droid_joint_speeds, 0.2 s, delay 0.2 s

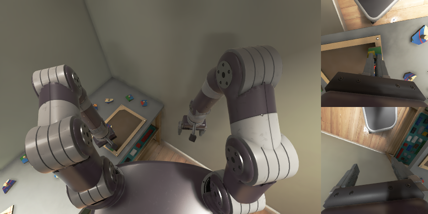R joints -14 17 26 124 0 13 14, 328 -124 923, 0 0 -100, 0 100 0, 94. L joints 25 19 56 107 14 -2 1, 278 292 821, 0 1 -100, -64 77 1, 11. Torso joints 735. Base. Camera 13 5 1599, 56 3 -83, 6 -100 0

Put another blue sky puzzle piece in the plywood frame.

[0.00, 0.00, 0.00, 0.00, 0.00, 0.00, -0.01, 0.00, -0.03, 0.04, 0.06, -0.10, 0.03, 0.00, 0.00, 1.00, 0.000, 0.000, 0.000, 0.00]
